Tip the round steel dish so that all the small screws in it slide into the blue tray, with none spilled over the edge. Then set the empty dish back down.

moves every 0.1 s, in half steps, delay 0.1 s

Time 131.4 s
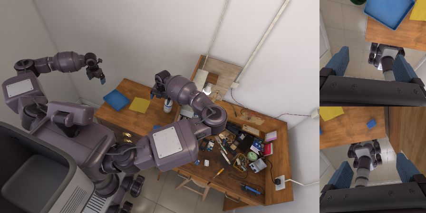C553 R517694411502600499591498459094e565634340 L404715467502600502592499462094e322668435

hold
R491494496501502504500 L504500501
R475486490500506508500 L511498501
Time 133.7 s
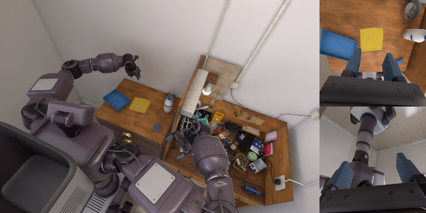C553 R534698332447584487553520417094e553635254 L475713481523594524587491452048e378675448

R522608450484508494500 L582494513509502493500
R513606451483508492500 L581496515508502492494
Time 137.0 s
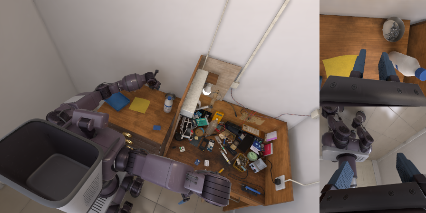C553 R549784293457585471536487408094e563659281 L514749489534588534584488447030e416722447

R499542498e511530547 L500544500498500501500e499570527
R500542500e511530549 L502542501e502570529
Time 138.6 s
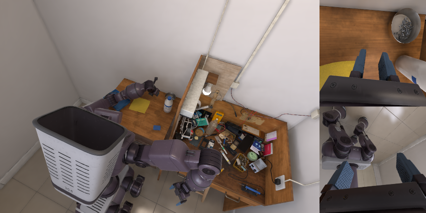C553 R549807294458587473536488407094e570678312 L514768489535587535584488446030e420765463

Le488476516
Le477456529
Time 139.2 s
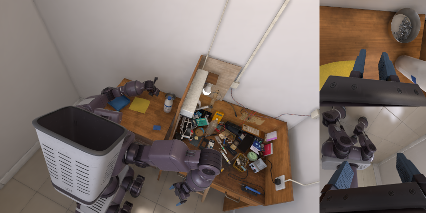C553 R549807293458587473536488407094e570678312 L514767489535587536584489446030e415755469

Le484436523
Le488444518
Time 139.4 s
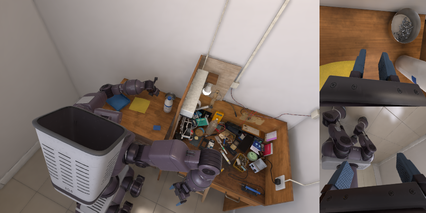C553 R549807293458587473536488407094e570678312 L514767489535587536584489446030e413749472

hold
hold
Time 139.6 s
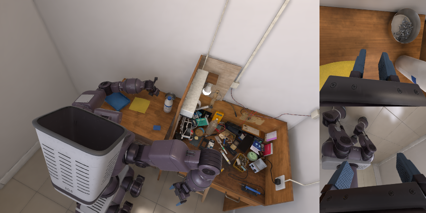C553 R549807293458587473536488407094e570678312 L514767489535587536584489446030e412743474

hold
hold
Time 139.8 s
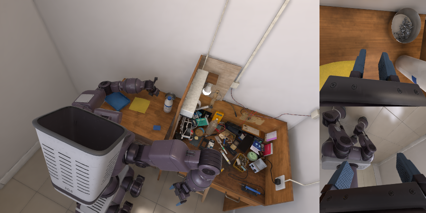C553 R549807293458587473536488407094e570678312 L514767489535587535584488446030e412742474

L514502505
L532504510
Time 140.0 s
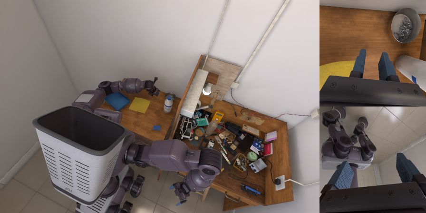C553 R549807293458587473536488407094e570678312 L514767489535587535584488446030e412742474

L555510520
L568514527
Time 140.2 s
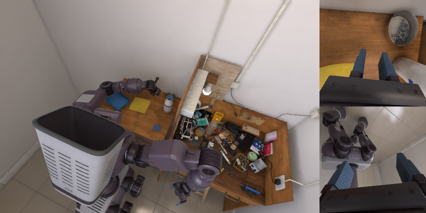C553 R549807293458587473536488407094e570678312 L518768490535587535583488446030e414742473

L570518528
L565518526
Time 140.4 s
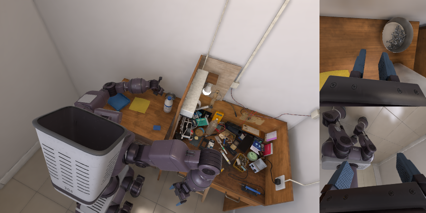C553 R549807293458587473536488407094e570678312 L525769493535587535584488446030e421741471

L547516520
L528510513
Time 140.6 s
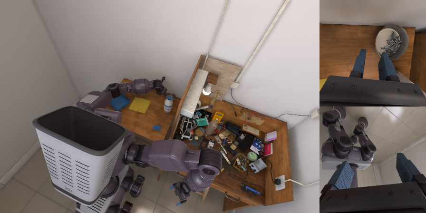C553 R549807293458587473536488407094e570678312 L532771495535587535584488446030e428741468

L512504507
L505502503
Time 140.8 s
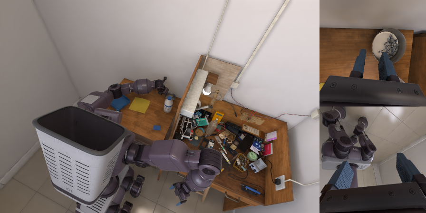C553 R549807293458587473536488407094e570678312 L534772497535587535584488446030e432740466

hold
hold
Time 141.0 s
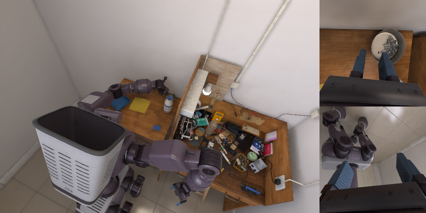C553 R549807293458587473536488407094e570678312 L534772497535587535584488446030e432740465

L504514505
L510528512
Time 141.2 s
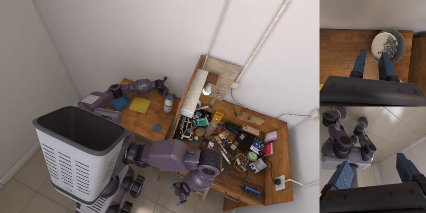C553 R549807293458587473536488407094e570678312 L534772497535587535584488446030e433740465

L516542514
L517544516
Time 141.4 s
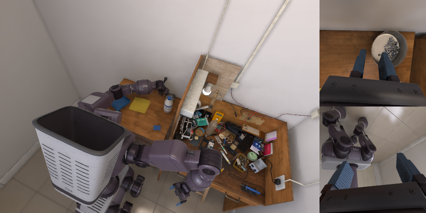C553 R549807293458587473536488407094e570678312 L535776498535587535584488446030e434741464

L514540515e519506485
L510532514
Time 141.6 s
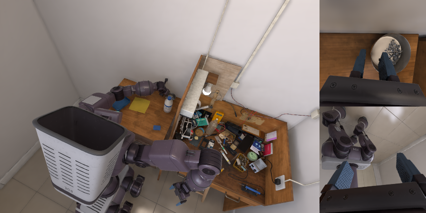C553 R549807293458586473536488407094e570678312 L537780500535587535584488446030e436743462

L508522508
L505516503
